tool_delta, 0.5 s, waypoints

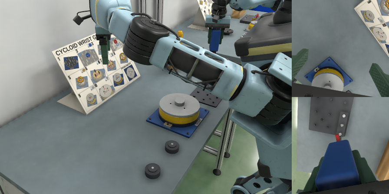R 336 467 1226, 0 100 1, -99 0 15, 42. L -146 387 890, 0 100 0, -7 0 100, 110. Base. Camera 688, 0 54 84, 100 0 0

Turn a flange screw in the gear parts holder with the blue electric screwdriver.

R500500507500500500490 L500500500 B500500500
